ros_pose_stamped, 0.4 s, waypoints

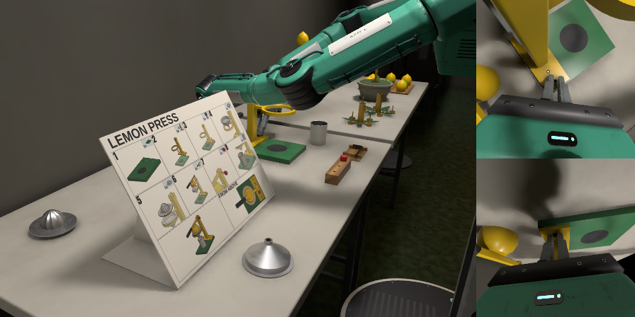R 646 -29 42, 4 51 -86, -100 6 -1, 8. L 657 81 42, -39 -33 -86, -65 76 1, 9. Base. Camera 159 1221 500, 38 -84 -39, -91 -41 0
right_pose: {position: {x: 0.6463, y: -0.0291, z: 0.0415}, orientation: {x: -0.662, y: 0.701, z: 0.177, w: 0.198}}
right_gripper: {position: 0.0085}
left_pose: {position: {x: 0.6569, y: 0.0809, z: 0.0415}, orientation: {x: 0.335, y: -0.903, z: 0.090, w: 0.252}}
left_gripper: {position: 0.0089}
base: {forward: 0.0000, left: 0.0000, turn_left: 0.000}

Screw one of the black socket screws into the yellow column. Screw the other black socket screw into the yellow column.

right_pose: {position: {x: 0.6452, y: -0.0303, z: 0.0422}, orientation: {x: -0.604, y: 0.752, z: 0.165, w: 0.206}}
right_gripper: {position: 0.0235}
left_pose: {position: {x: 0.6569, y: 0.0788, z: 0.0423}, orientation: {x: 0.225, y: -0.937, z: 0.062, w: 0.262}}
left_gripper: {position: 0.0239}
base: {forward: -0.0001, left: 0.0000, turn_left: 0.000}
